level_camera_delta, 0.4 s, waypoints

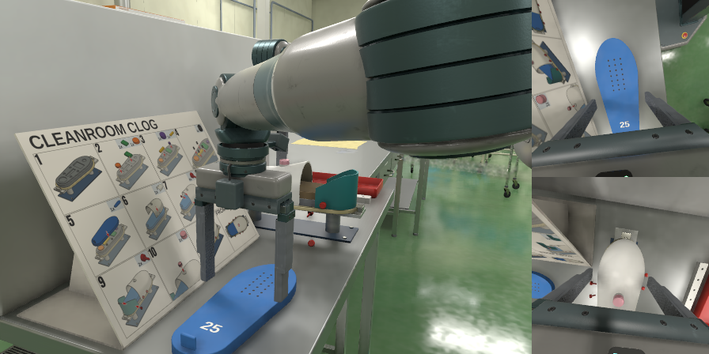R 13 217 951, 0 100 0, 39 0 92, 128. L -30 291 568, 0 100 0, 88 0 -47, 113. Base. Camera 339, 0 23 97, 100 -1 0

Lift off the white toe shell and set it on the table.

R501534500500500500500 L499500501500499500500 B500500500
